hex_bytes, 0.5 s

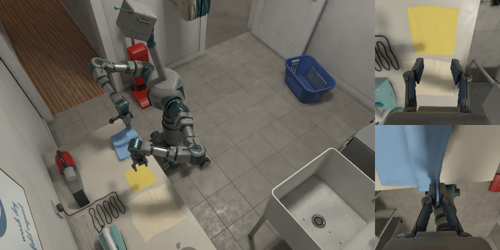R -397 1451 1078, 0 100 1, -51 -1 86, 4. L -268 1385 741, -1 100 0, 87 1 49, 55. Base. Camera 2310, 0 80 60, 100 0 0

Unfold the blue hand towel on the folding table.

7BDB2892F800800800F7B8008008008008008006E5800800800
